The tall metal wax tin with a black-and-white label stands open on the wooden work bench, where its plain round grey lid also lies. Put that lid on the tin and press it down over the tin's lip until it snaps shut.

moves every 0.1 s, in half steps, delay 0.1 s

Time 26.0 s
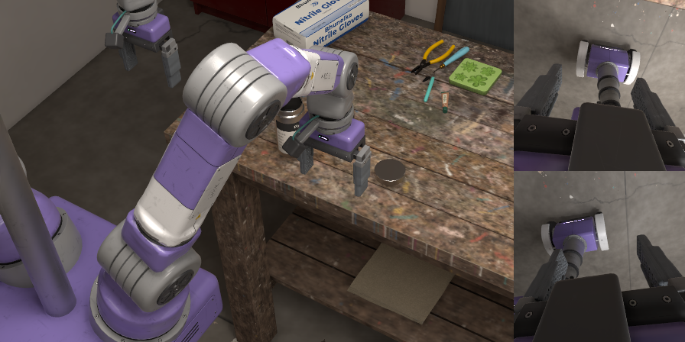C545 R507757499500600500583500444094e477659443 L427745562500600500583500444094e369657525

hold
R504500507
R511502520502500499500
R519508539505500497500
R530514559507500496500
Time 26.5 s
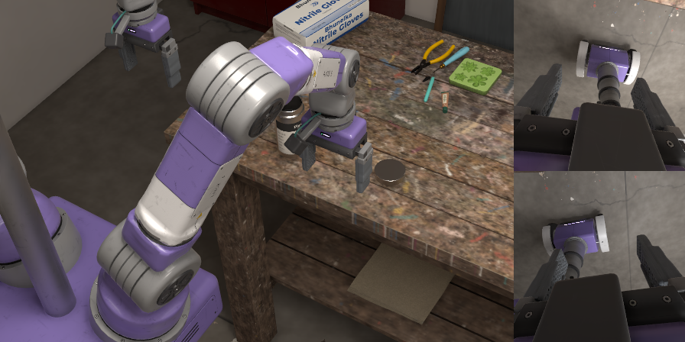C545 R509758503501600502583500444094e479660446 L427745562500600500583500444094e369657525

R537526576508500494500
R543540586511500493500
R543552586513500491500
R544560582513500491500
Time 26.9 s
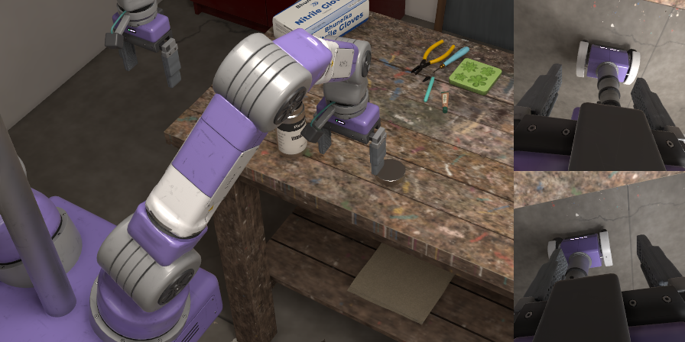C545 R518766521506599509583500444094e486667459 L427745562500600500583500444094e369657525

R541566579511500491500
R539570577511500491500
R537576572513500491500
R534580567513500491500
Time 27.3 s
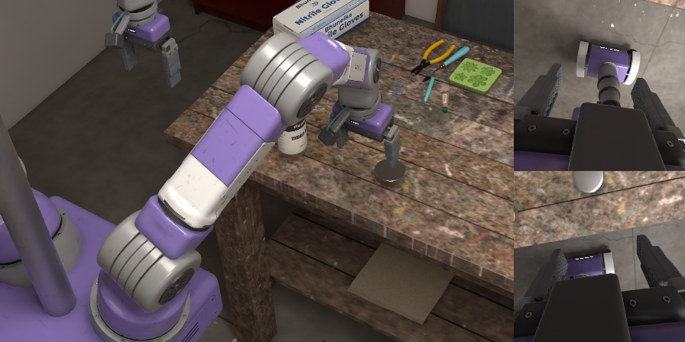C545 R525779535511598516583500444094e492676470 L427745562500600500583500444094e369657525

R530578559513500491500
R526574552511500493500
R521560536508500494500
R512542522507500496500
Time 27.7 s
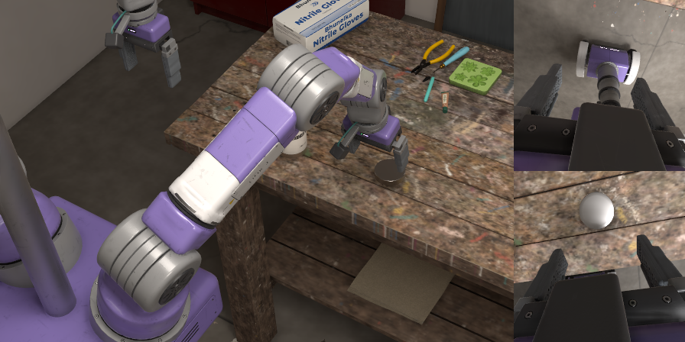C545 R531795547515596523583500444094e496690481 L427745562500600500583500444094e369657525

R505522510
hold
R502500501501500498500
hold
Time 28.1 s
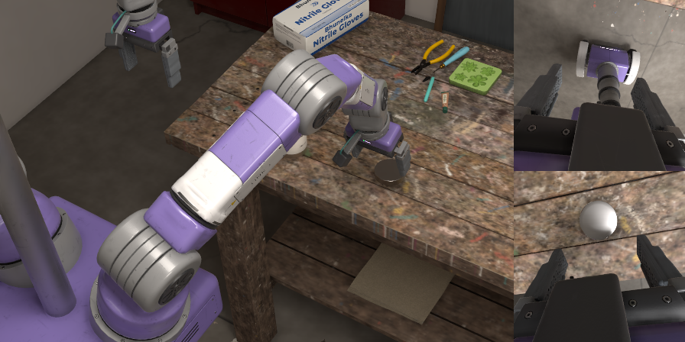C545 R533799549517595526583500444094e497695484 L427745562500600500583500444094e369657525

hold
R501506502
R506512508
R512526516
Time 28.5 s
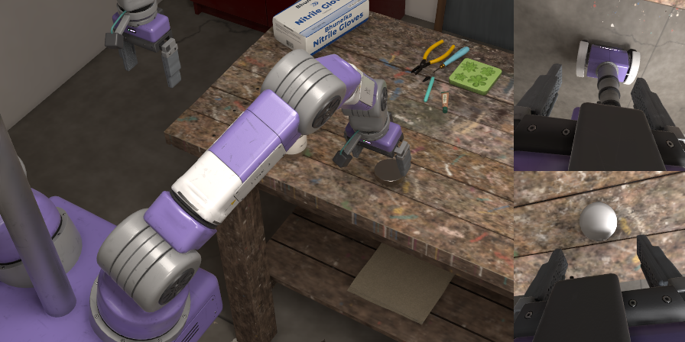C545 R533801550517595526583500444094e497696485 L427745562500600500583500444094e369657525

R517540526
R518550529
R519552527
R514544521
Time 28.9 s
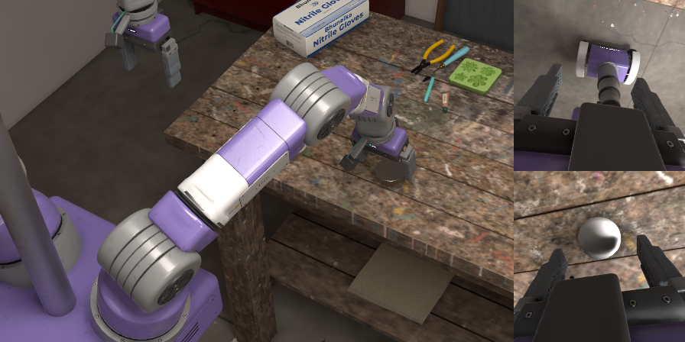C545 R537809555517595525583500444094e498705488 L427745562500600500583500444094e369657525

R509532513
R505518506
hold
hold
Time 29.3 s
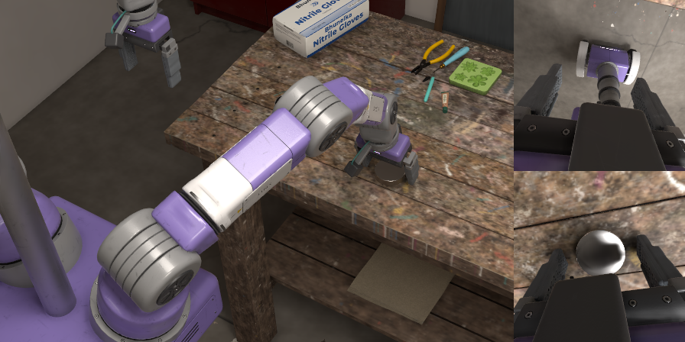C545 R538815558517595526583500444094e499713491 L427745562500600500583500444094e369657525

R500500500500500500460
R500500500500500500460
R500502500500500500460
R500500500500500500460
R500500500500500500472
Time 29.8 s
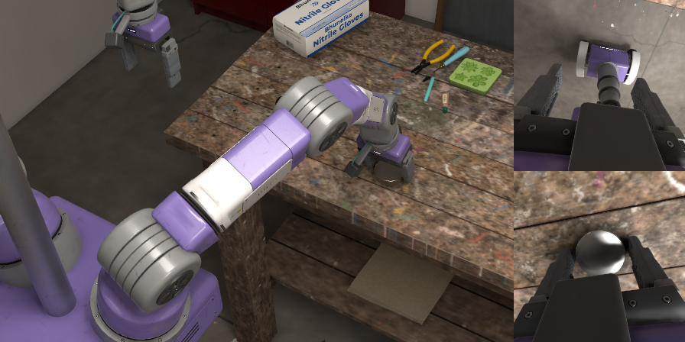C545 R538815558517595526583500444064e499713491 L427745562500600500583500444094e369657525

hold
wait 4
R499488502
R499474502
R495452503
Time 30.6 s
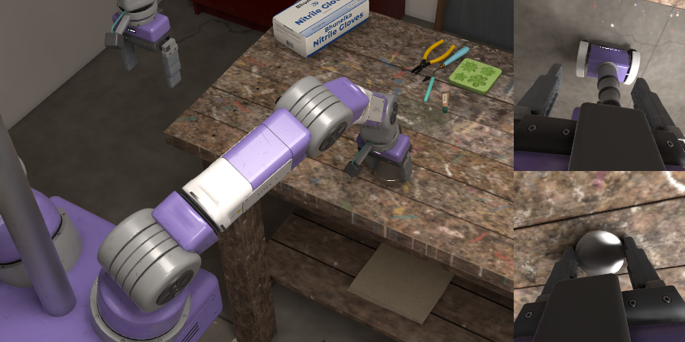C545 R538815558517595526583500444063e499713491 L427745562500600500583500444094e369657525

R488436505
R476420511
R463414518
R451416523e472442496
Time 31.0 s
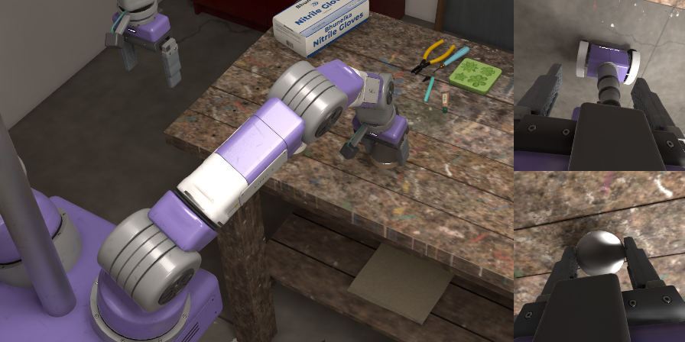C545 R535799560517595526583500444063e495699489 L427745562500600500583500444094e369657525

R442424526e469448499
R436432531
R429440535
R422450537
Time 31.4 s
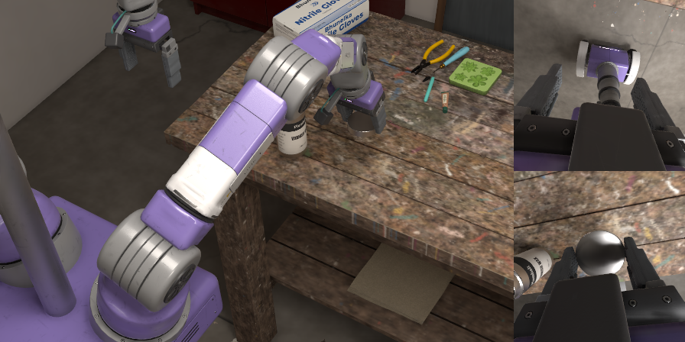C545 R524784565517595526583500444063e490691490 L427745562500600500583500444094e369657525

R419456538
R417466540
R414476541
R417488540
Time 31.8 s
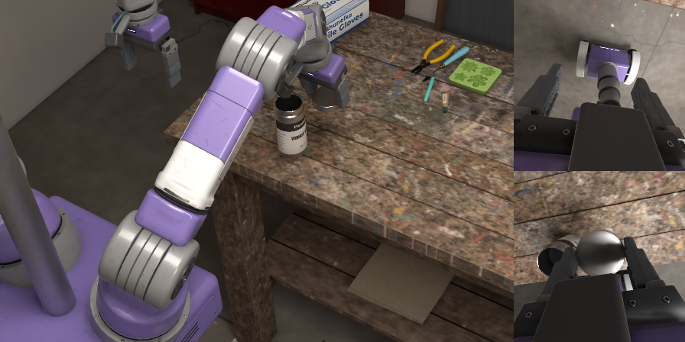C545 R506775573517595526583500444063e480685493 L427745562500600500583500444094e369657525

R427500534
R449512524
R471522514
R488520507
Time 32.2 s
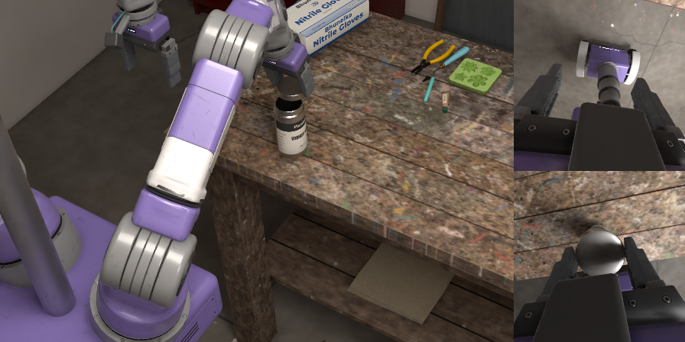C545 R490775581517595525583500444063e471686500 L427745562500600500583500444094e369657525

R497514503
hold
R500502500
hold
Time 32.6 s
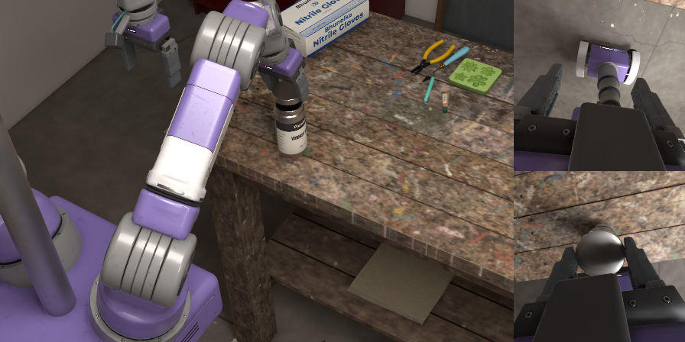C545 R489777581517595526583500444063e470686501 L427745562500600500583500444094e369657525

hold
R498508499
R499514498
R499518498
R500516500
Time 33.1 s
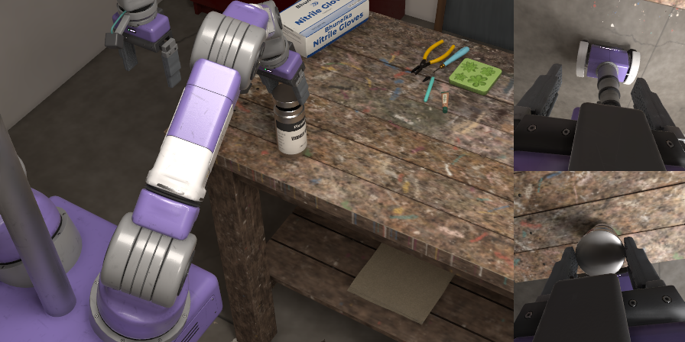C545 R489779581517595526583500444063e470687501 L427745562500600500583500444094e369657525

R500516500
R500514500
R500512500
R500510500
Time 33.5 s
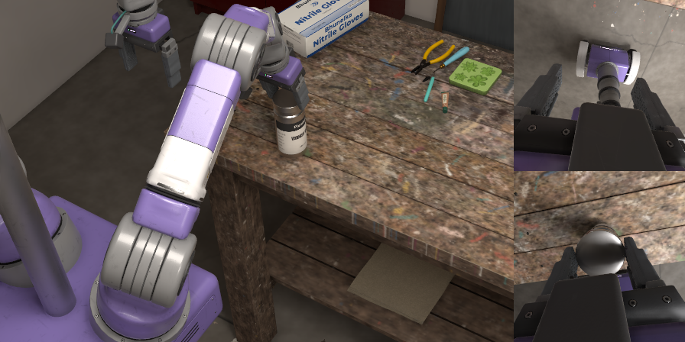C545 R489783581517595526583500444063e470688502 L427745562500600500583500444094e369657525

R500508500
hold
R500500500
hold
R500500500
R500506500
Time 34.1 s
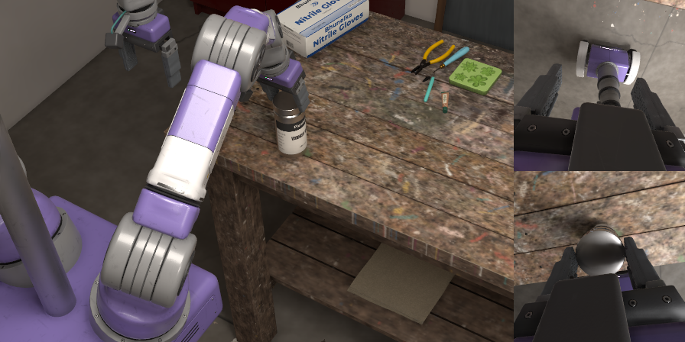C545 R489784581517595526583500444063e470689503 L427745562500600500583500444094e369657525

R500512500
R500514500
R500516500
R500520500
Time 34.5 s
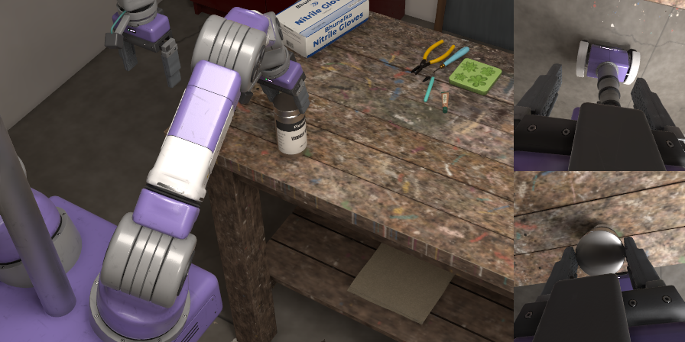C545 R489785581518595526583500444063e470690503 L427745561500600500583500444094e369657525

R498522499
R499522498
hold
R499514498
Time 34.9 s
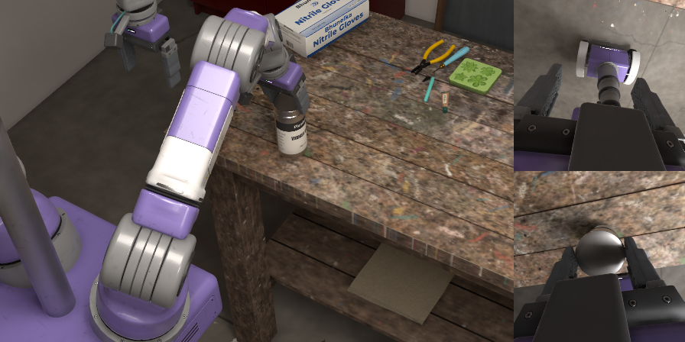C545 R489785581518595527583500444064e470690503 L427745561500600500583500444094e369657525

R499504498
R499496498
R499488498
R500486500
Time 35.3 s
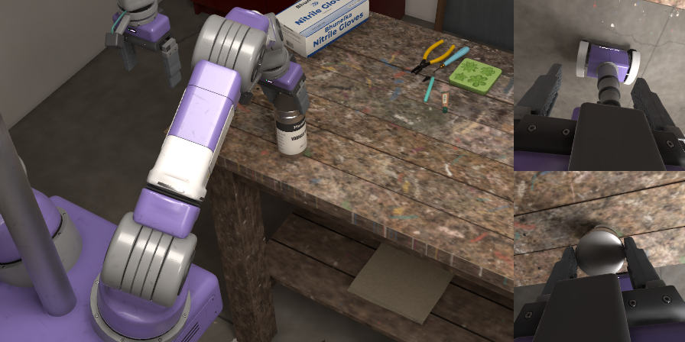C545 R489785581517595525583500444063e470690503 L427745562500600500583500444094e369657525

R499490502
hold
hold
hold
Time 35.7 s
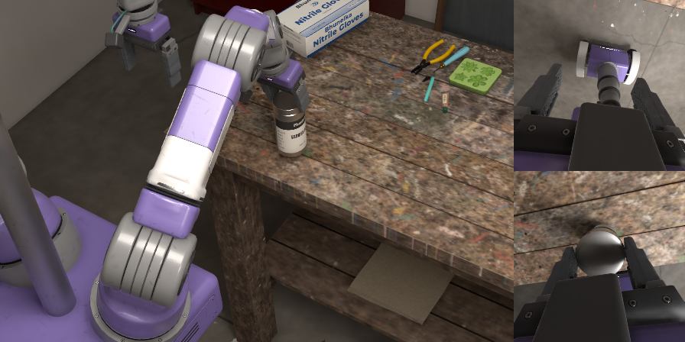C545 R489784581517595526583500444063e470689503 L427745562500600500583500444094e369657525

hold
R500504500
R500510500
R500508500
R500502500500500500531
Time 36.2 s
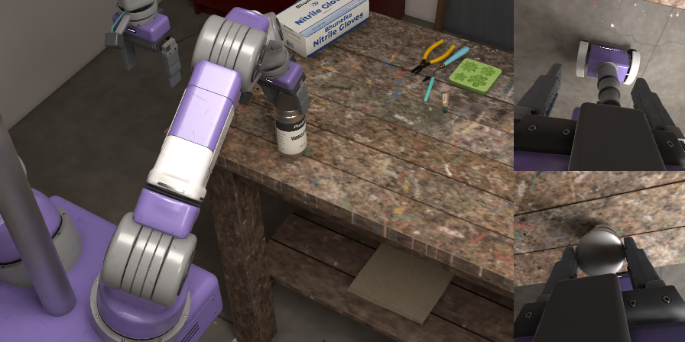C545 R489785581517595526583500444063e470690503 L427745562500600500583500444094e369657525

hold
hold
hold
hold
hold
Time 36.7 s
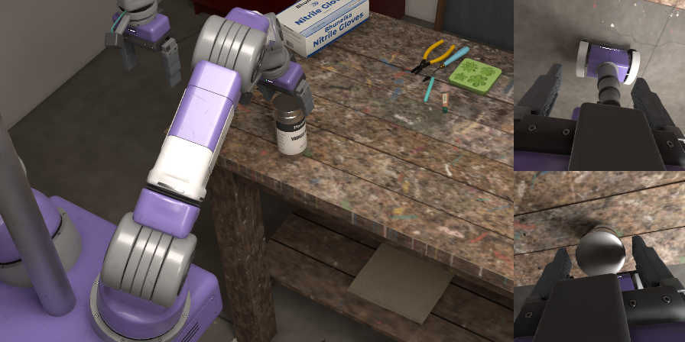C545 R489786581517595526583500444090e470690503 L427745562500600500583500444094e369657525

R499500498
R495492494
R493478489
R486460479
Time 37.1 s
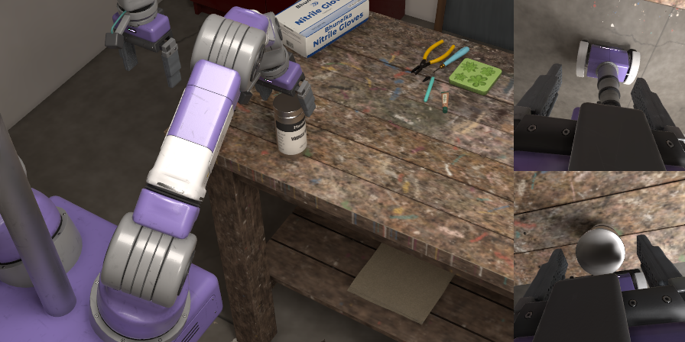C545 R488784580517595526583500444094e470689503 L427745562500600500583500444094e369657525

R480446471e496452465
R477440466
R478444464
R482458471
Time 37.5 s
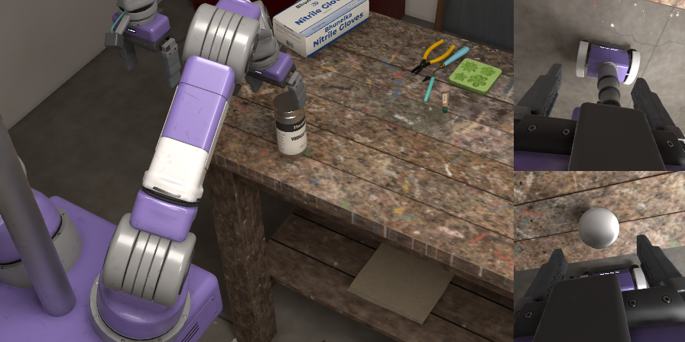C545 R483771573517595526583500444094e468677494 L427745562500600500583500444094e369657525

R487476481
R495490490
hold
hold
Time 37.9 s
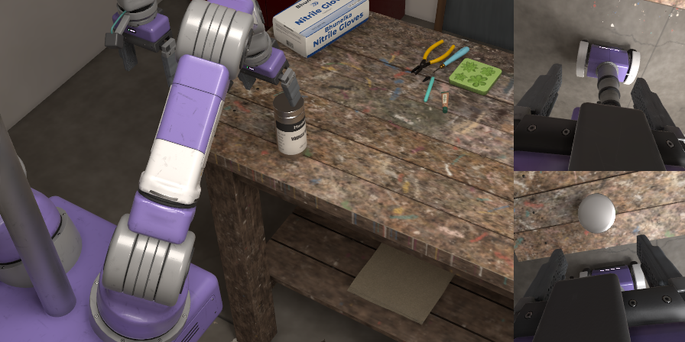C545 R482768570517595526583500444094e467674491 L427745562500600500583500444094e369657525

hold
hold
hold
hold
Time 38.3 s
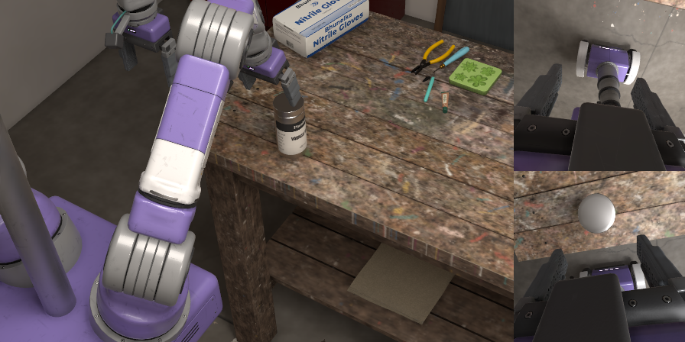C545 R482768570517595526583500444094e467674491 L427745562500600500583500444094e369657525

hold
hold
hold
hold
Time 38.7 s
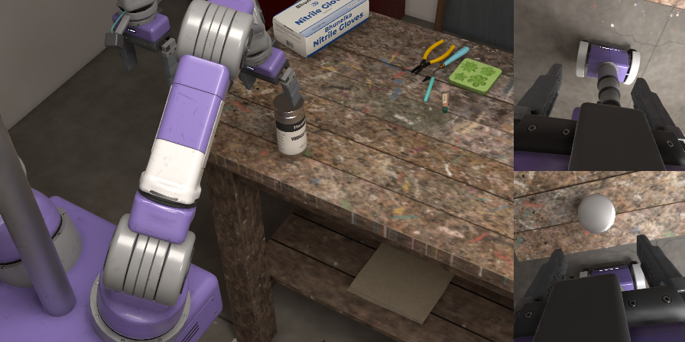C545 R482768570517595526583500444094e467674491 L427745562500600500583500444094e369657525

done
